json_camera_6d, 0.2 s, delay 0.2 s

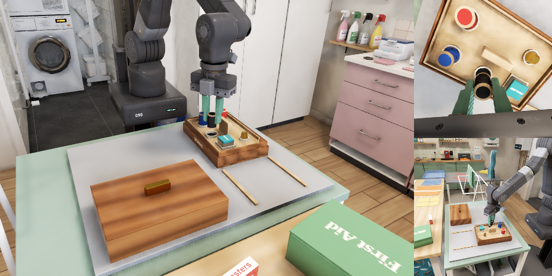R 14 -55 806, -2 88 48, 87 25 -42, 24. Base. Camera 435, 2 -88 -48
{"arm": {"position": [0.014, -0.055, 0.806], "rotation": [0.486, -0.409, 0.772, 0.873, 0.251, -0.418], "gripper": 0.024}, "base": [0.000, 0.000, 0.000]}

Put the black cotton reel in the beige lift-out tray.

{"arm": {"position": [0.014, -0.045, 0.811], "rotation": [0.487, -0.409, 0.772, 0.873, 0.250, -0.418], "gripper": 0.018}, "base": [0.000, 0.000, 0.000]}
